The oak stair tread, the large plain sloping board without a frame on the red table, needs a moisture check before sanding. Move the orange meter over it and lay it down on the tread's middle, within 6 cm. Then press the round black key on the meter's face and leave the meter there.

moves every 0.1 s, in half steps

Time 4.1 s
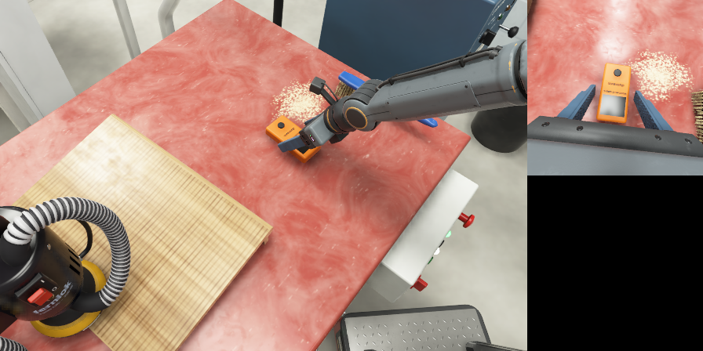C558 R526703406461584538570500572087e610570326

R498518506
R498512504
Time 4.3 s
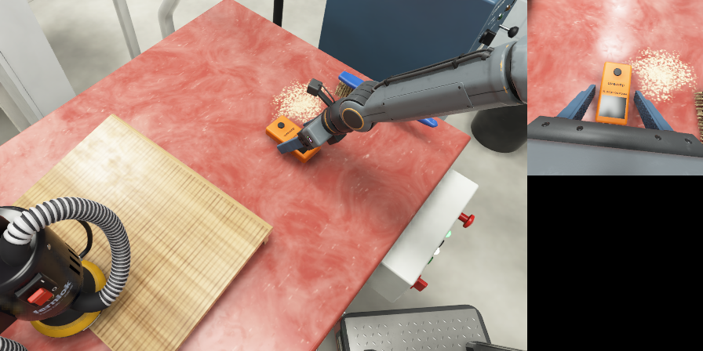C558 R526705407462585537570500572087e608572327

R500506500
hold
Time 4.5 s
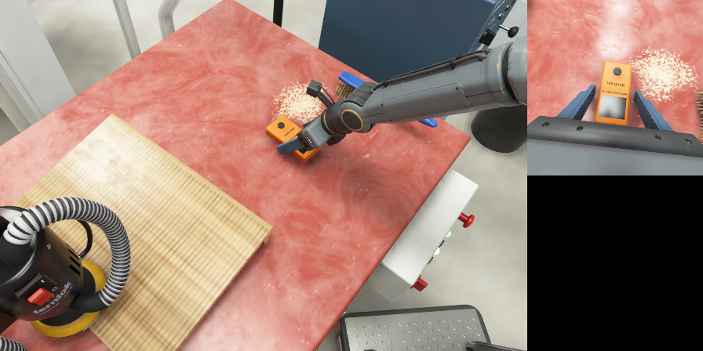C558 R526705407462585537570500572087e608572328

R500500500
R500500500500500500460
R500500500500500500460
R500500500500500500460
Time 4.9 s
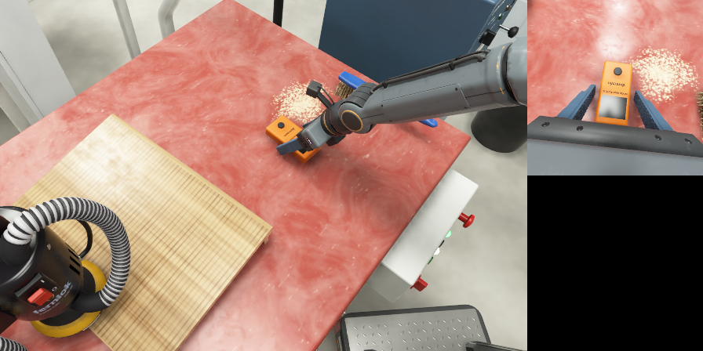C558 R526706407462585537570500572087e608572328

hold
R500498500500500500460
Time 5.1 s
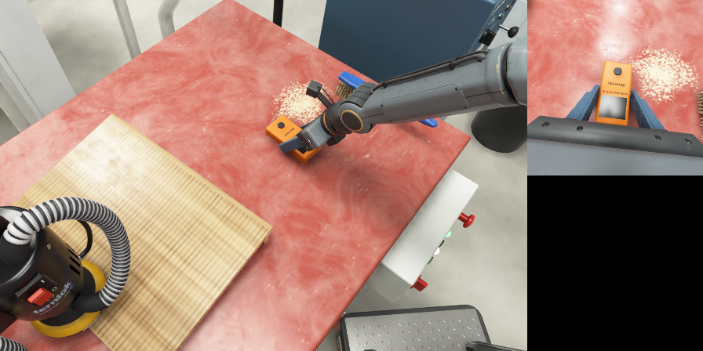C558 R526706407462585537570500572066e608572328

R502498501500500500460
R500498500500500500490
R500500500500500500490
R500500500500500500490
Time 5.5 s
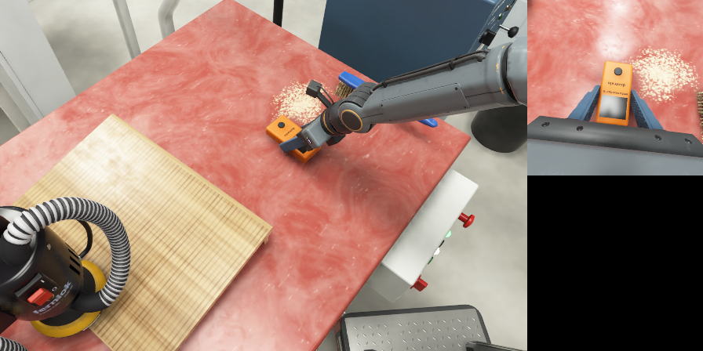C558 R526706407462585537570500572066e608572328

hold
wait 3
R500484500
